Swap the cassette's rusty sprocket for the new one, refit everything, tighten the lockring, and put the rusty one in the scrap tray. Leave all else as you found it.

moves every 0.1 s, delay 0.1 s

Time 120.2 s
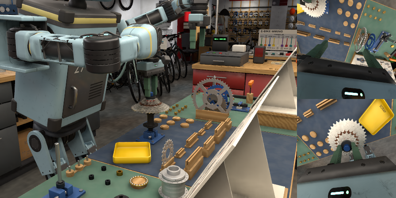C515 R501573519500600500428500430030e467526450 L550530553500600500546500589110e530491625

hold
R500500500500500500495
hold
hold
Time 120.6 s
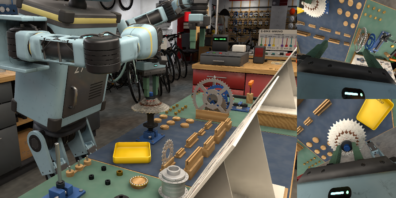C515 R501573519500600500426500433029e467526450 L550530553500600500546500589110e530491625

R499500500
R498501500500499500471
hold
hold
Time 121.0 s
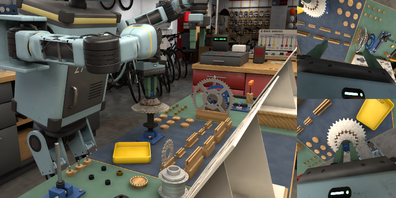C515 R501573519500600500426500433018e467526450 L550530553500600500546500589110e530491625

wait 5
R499501500500498500500
R499501500500496500500
R499501500500496500500
R499501500500495500500
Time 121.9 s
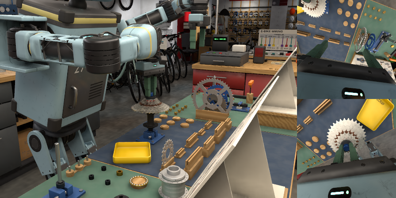C515 R501573519500600500428500431018e467526450 L550530553500600500546500589110e530491625

R499501500500495500500
R499501500500495500500
hold
hold
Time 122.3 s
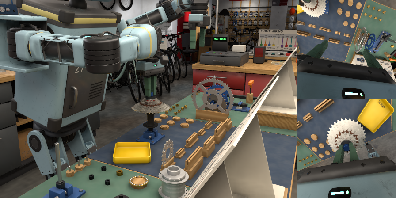C515 R501573519500600500433500426018e467526450 L550530553500600500546500589110e530491625

R499501500500490500500
R499501501500478500500
R499501500500464500500
R500501500500453500500
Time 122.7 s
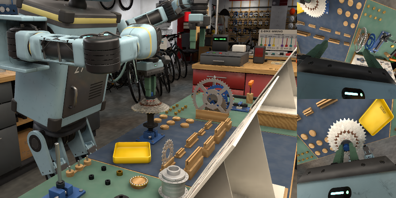C515 R501573519500600500446500416018e467525450 L550530553500600500546500589110e530491625

R501501500500448500500
R501500500500447500500
R501500500500447500500
R500500500500447500500
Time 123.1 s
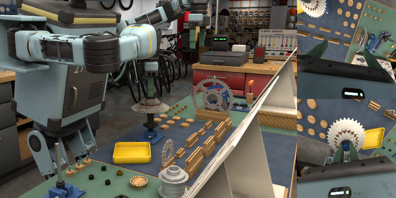C515 R500573519500600500517500401018e467525450 L549530552500600500546500589110e530491625

R500500500500446500500
R500500500500447500500
R500500501500448500500
R500501501500447500500
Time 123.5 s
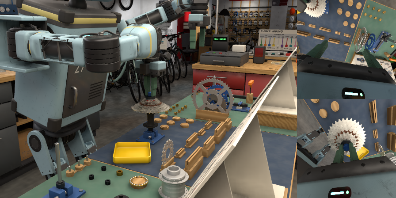C515 R501572519500600500583500444018e467525450 L550530553500600500546500589110e530491625

R500501501500447500500
R500500501500448500500
R500500501500448500500
R500500501500447500500
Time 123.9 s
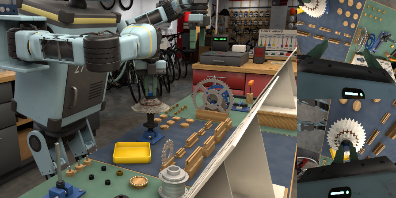C515 R501572519500600500595500531018e467524450 L550530552500600500546500589110e530491625

R499500501500447500500
R500500500500448501500
R500500501500448501500
R500500501500448500500
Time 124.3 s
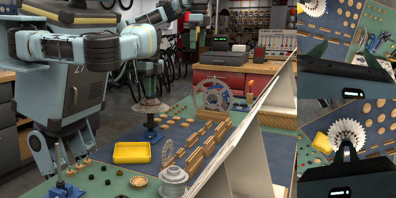C515 R501572519500600500552500585018e467524450 L550530552500600500546500589110e530491625

R500500500500447500500
R499500500500448500500
R499500500500448500500
R500500500500451500500
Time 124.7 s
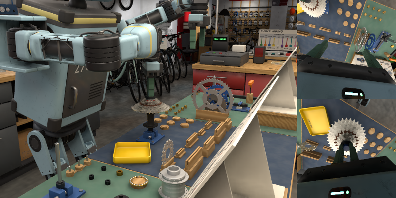C515 R501572519500600500475500597018e467524450 L550530553500600500546500589110e530491625

R500500500500470500500
R500500500500490500500
hold
hold
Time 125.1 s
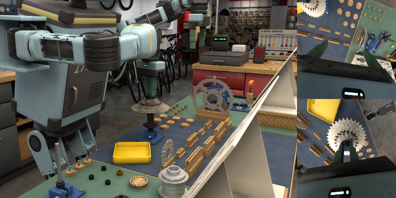C515 R501572519500600500434500575018e467524450 L550530553500600500546500589110e530491625

hold
R500499500
R500498500
hold
R500499500
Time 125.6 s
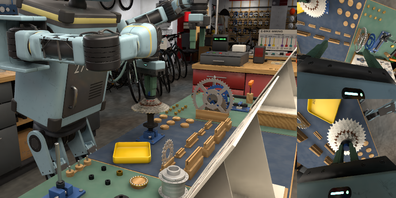C515 R501572519500600500434500575018e467524450 L550530553500600500546500589110e530491625

hold
R500498500
R500498499
R500498499
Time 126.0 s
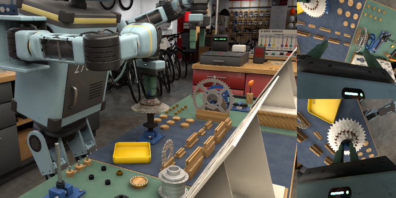C515 R501572519500600500434500575018e467524450 L550530553500600500546500589110e530491625

R499498500
R499498500
hold
hold
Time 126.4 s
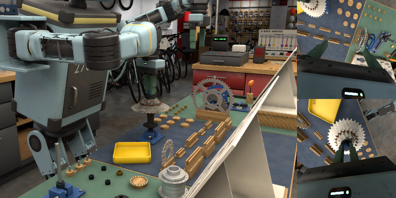C515 R500571519500600500434500575018e467523450 L550530553500600500546500589110e530491625

R500499500
R500497500
R500495500
R500494500
R501494500
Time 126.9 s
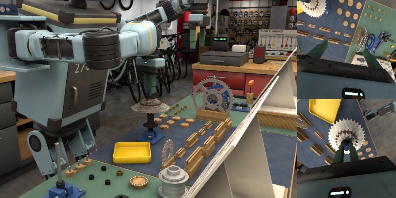C515 R500569519500600500434500575018e467523450 L550530553500600500546500589110e530491625

R501494501
R500495501
R500495500
R500494500
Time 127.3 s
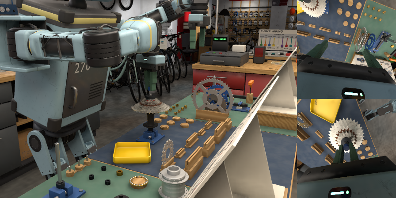C515 R501567519500600500434500575018e467521450 L550530553500600500546500589110e530491625

R500494500
R500495500
hold
R500499500
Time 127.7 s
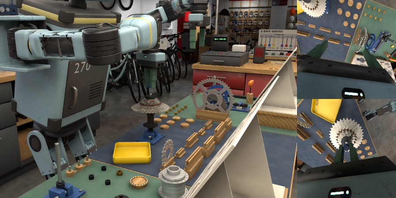C515 R501564519500600500434500575018e467520450 L550530553500600500546500589110e530491625

hold
hold
R509501492500507500500 L498502498500505500497
R518501485500515500500 L495503497500510500493
R520502481500518500500e496497494 L495504497500511500500
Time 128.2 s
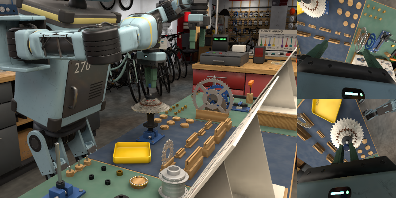C515 R503564517500600500440500580018e467520449 L549531552500600500551500586103e530492625

R520503480500518500500 L496504497500511500497
R520503480500517500500 L496504497500511500500
R520504480500517500500 L494505497500512500496
R519503480500517500500 L489507494500513500500
